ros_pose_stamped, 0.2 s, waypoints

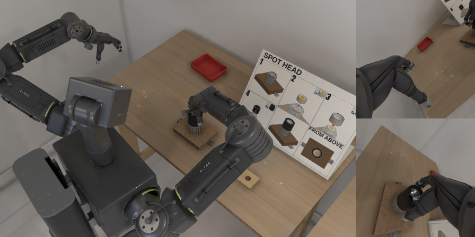R 463 118 108, 0 0 -100, 38 92 0, 75, tips 12 -4 105, 20 83 106, 5 83 105, -8 34 55, -17 33 50. L 329 461 247, 0 0 -100, -100 0 0, 81, tips 13 10 103, 18 -89 104, 3 -90 105, -11 -90 102, -24 -88 86. Base. Camera -114 -587 1156, 37 53 -76, 78 -62 -5
right_pose: {position: {x: 0.4630, y: 0.1178, z: 0.1083}, orientation: {x: 0.195, y: 0.981, z: -0.002, w: 0.000}}
right_gripper: {position: 0.0746}
right_thumb: {thumb_x: 0.0123, thumb_y: -0.0042, thumb_z: 0.1047}
right_index: {index_x: 0.0204, index_y: 0.0826, index_z: 0.1057}
right_middle: {middle_x: 0.0050, middle_y: 0.0833, middle_z: 0.1055}
right_ring: {ring_x: -0.0080, ring_y: 0.0337, ring_z: 0.0551}
right_little: {little_x: -0.0175, little_y: 0.0330, little_z: 0.0496}
left_pose: {position: {x: 0.3287, y: 0.4614, z: 0.2466}, orientation: {x: 0.707, y: -0.707, z: 0.000, w: 0.002}}
left_gripper: {position: 0.0806}
left_thumb: {thumb_x: 0.0126, thumb_y: 0.0103, thumb_z: 0.1033}
left_index: {index_x: 0.0177, index_y: -0.0890, index_z: 0.1043}
left_middle: {middle_x: 0.0033, middle_y: -0.0895, middle_z: 0.1052}
left_ring: {ring_x: -0.0106, ring_y: -0.0901, ring_z: 0.1021}
left_little: {little_x: -0.0237, little_y: -0.0879, little_z: 0.0857}
base: {forward: 0.0000, left: 0.0000, turn_left: 0.000}

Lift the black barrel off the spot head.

right_pose: {position: {x: 0.4627, y: 0.1182, z: 0.1087}, orientation: {x: 0.492, y: 0.871, z: -0.002, w: 0.001}}
right_gripper: {position: 0.0748}
right_thumb: {thumb_x: 0.0128, thumb_y: -0.0047, thumb_z: 0.1045}
right_index: {index_x: 0.0203, index_y: 0.0830, index_z: 0.1055}
right_middle: {middle_x: 0.0049, middle_y: 0.0833, middle_z: 0.1057}
right_ring: {ring_x: -0.0080, ring_y: 0.0338, ring_z: 0.0554}
right_little: {little_x: -0.0172, little_y: 0.0331, little_z: 0.0500}
left_pose: {position: {x: 0.3292, y: 0.4618, z: 0.2464}, orientation: {x: 0.707, y: -0.707, z: 0.000, w: 0.001}}
base: {forward: -0.0001, left: -0.0001, turn_left: 0.000}
